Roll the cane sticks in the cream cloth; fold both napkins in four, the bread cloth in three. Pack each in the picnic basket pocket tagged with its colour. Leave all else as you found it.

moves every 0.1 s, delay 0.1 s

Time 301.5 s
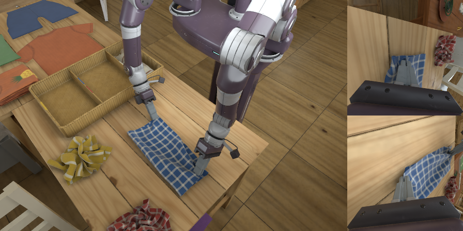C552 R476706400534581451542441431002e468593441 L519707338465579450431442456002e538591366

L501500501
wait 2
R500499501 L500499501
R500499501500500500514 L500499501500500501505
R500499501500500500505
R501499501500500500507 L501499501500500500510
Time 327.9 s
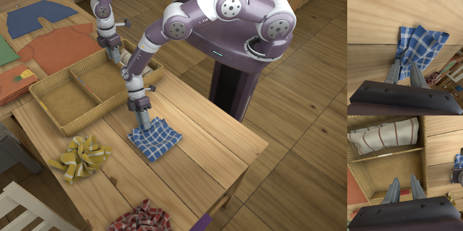C552 R432669451500600500570500429030e460548463 L466705387518583447565450443030e500604418

L496498505
L495498507
L493497509e494500505
L493498509e491498506
L493498509e491498506
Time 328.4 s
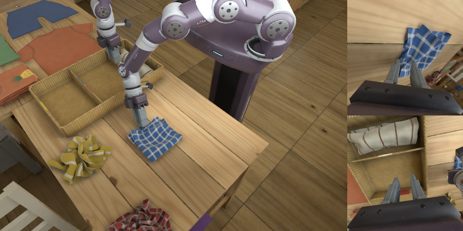C552 R432669451500600500570500429030e460548463 L463705391518583447565450443030e499605419

L494496509500500501500e492496505
Re499500500 L496490507502500502500e495487503
Re499500501 L498483506503500502500e498479500
L500477505504500503500
L501474505505501504500
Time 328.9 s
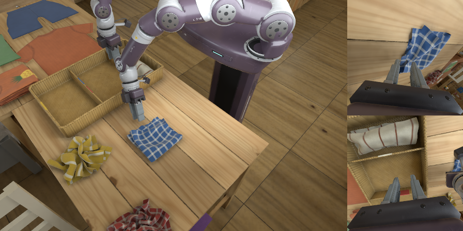C552 R432669451500600500570500429030e460549463 L460700395516585450566453441030e495599422

Re496498498 L502471504505501504500e504481498
L502472504505500503500
L502477504505500503500
L502483502504500502500
L502491501
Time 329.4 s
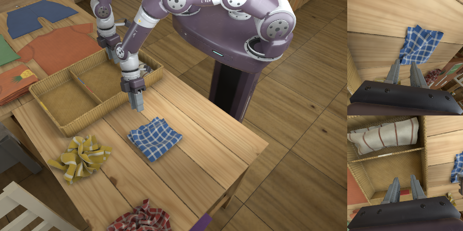C552 R432669451500600500570500429030e459548463 L460687397509590457568463437030e500583420

hold
hold
hold
R504499496 L503497496504500501500
R507500491 L507495491508500503500
R510502484501500501500 L512492484510501505500
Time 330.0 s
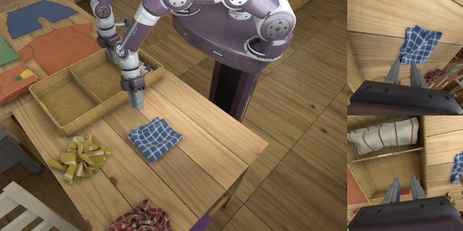C552 R432669451500600500570500429030e459548462 L460685397509591460568465436030e501580419

R513503478501500501503 L516490477510501506500
R516504473 L519488471509501507500
R519505470500500501500 L521486468509502507500
R520506468 L522484467508502508500
R520506467500500501505 L523484466506502508500
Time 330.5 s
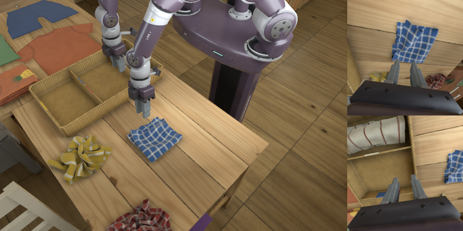C552 R439671438499600501570502429033e463550453 L468680384497597477570485430030e509567405

R520506467 L523485466504501507500
R520507467500500500500 L522487467503501507500
R521509467500500500500 L519490469502501506500
R521511467500500500500 L516493471501501505500
R522513467500500500500 L514497473501501504500
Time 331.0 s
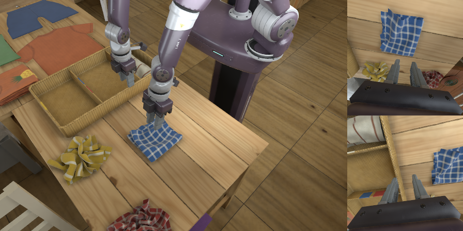C552 R450675421497600503570504429038e470554441 L480673367482597485568501427030e521556391

R523515467 L512500474500500503500
R524516467500500500500 L511502474498500502500
R524516467 L511502474497500501500
R524516467 L512502474497500501500
R524517467499500501500 L512503474497499501500
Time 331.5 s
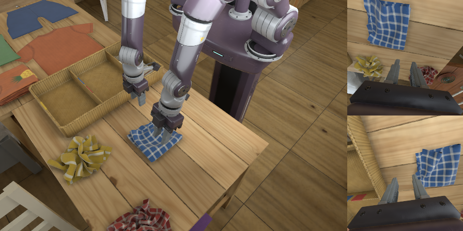C552 R462683403497600504570505428038e478563427 L486673353477596483568503427030e524555380

R523517467 L511503474497499500500
R523516467 L511502474497499500500
R524516467500500500500 L511502475497499500500
R524516467 L511503474497499500500
R524516467 L511503474497499500500
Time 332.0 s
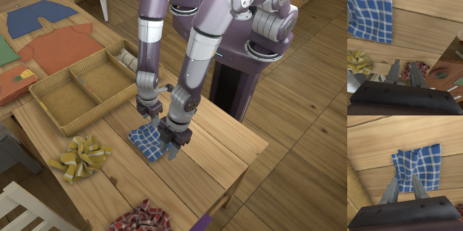C552 R475693385495600505569507428038e487575416 L492675339477595478569500428030e527558373

R523516468 L511503475497499500500
R521515471 L510502477497499499500
R517512476 L508501481
R512508483500500500500 L506499486
R508505490 L504499491
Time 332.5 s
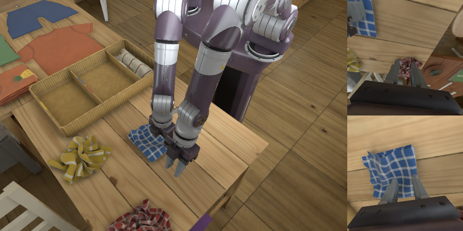C552 R486701369495600505569507428038e496589409 L497678326478594474570497429030e531562367

R504503496 L502499496499500500500
hold
R500499501499500500500
hold
hold
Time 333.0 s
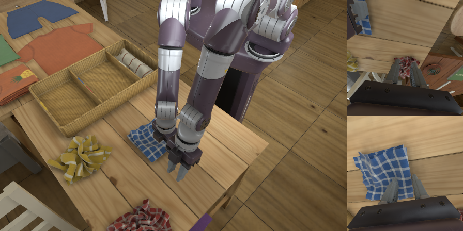C552 R489703366495600505569507428038e497593408 L498678324478594473570496429030e532562365

R500502501
R500506501
R499510502
R499513502
R500512502
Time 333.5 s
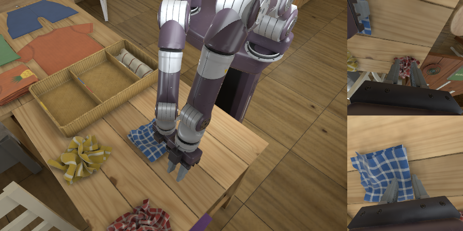C552 R489705366495600505570507428038e497595408 L498678324478594473570496429030e532562365

R500510502
R500506501
R500504501
R501503501
R500502501
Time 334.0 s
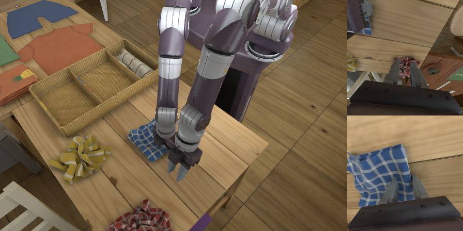C552 R488710366495600505570507428038e497600407 L498678324478594473570496429030e532562366

hold
hold
hold
R499501502500500500493
R499501503501500501500
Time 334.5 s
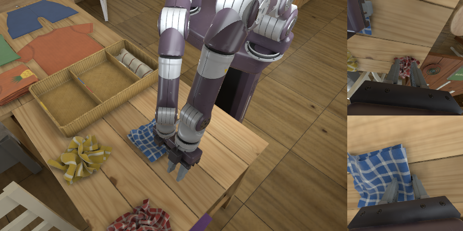C552 R488711366495600505570507428038e497600407 L498678324478594473570496429030e532562365

R498501504501500501495
R498501504501500501500
R497501504501500501493
R497501505
R497501504501500501496
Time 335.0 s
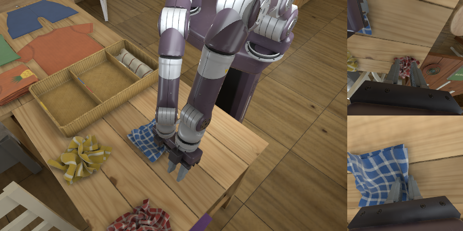C552 R488711367494600506570508429020e497600407 L498678324478594473570496429030e532562365

R497501504
R498501504501500501494
R498501505501500501500
R498501505501500501496
R498501504
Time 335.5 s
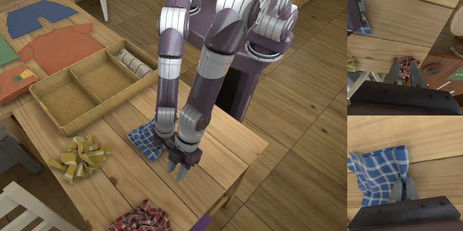C552 R487710368493599507569510429010e497600408 L498678324478594473570496429030e532562366

R498501504501500501495
R498502504501500501495
R499502504
R499501503
R499501503
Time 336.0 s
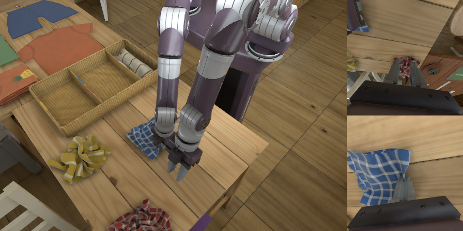C552 R486711369492599508569512429003e497600408 L498678324478594473570496429030e532562366

hold
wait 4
R500499503
R500497503
R499494502
R499490502
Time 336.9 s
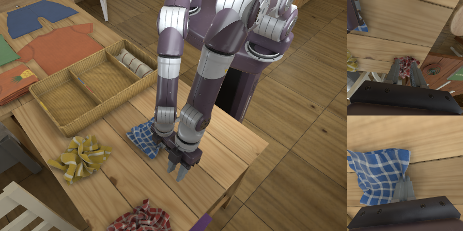C552 R485710369492599508569512429003e497599408 L498678324479594473570496429030e532562366

R499487503499500499500
R500485503
R499483503499500499500
R499482504499500499500
R499481506499500499500
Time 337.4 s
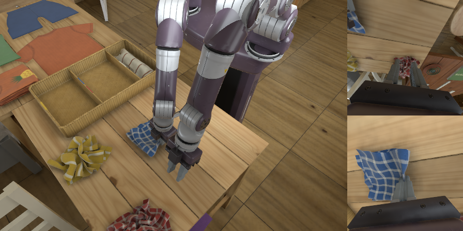C552 R485704370493600507569510429003e496592409 L498678324479594473570496429030e532562366

R498479507499500499500
R497476508499500498500
R497474509499500498500
R497474509499500499500
R496474509499500499500
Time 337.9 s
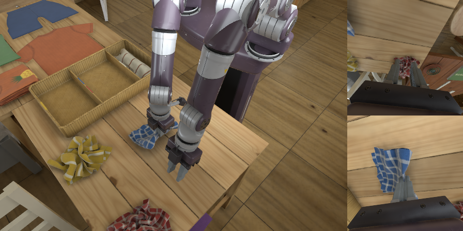C552 R484692373496600504570506429003e494580412 L498678324479594473570496429030e532562366

R496474511499500498500
R495476513499500498500
R493477514498500499500
R492478515498500499500
R492479517499500499500
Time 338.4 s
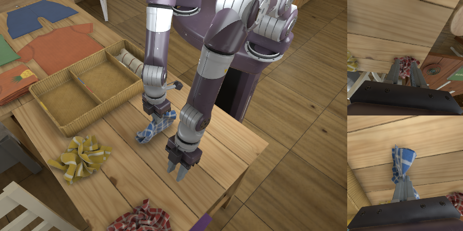C552 R481679379498600501570502428003e492566419 L498678324479594473570496429030e532562366

R491480517499500499500
R492482515498500499500
R493485513
R495489510
R497493507500500500500
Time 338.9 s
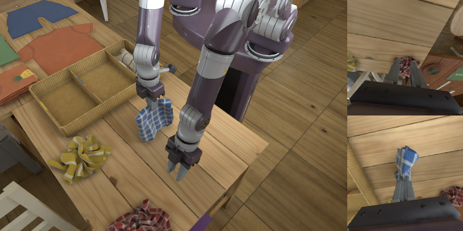C552 R477670386500600498570499429003e489556427 L498678324479594473570496429030e532562366

R499497504
hold
hold
hold
hold
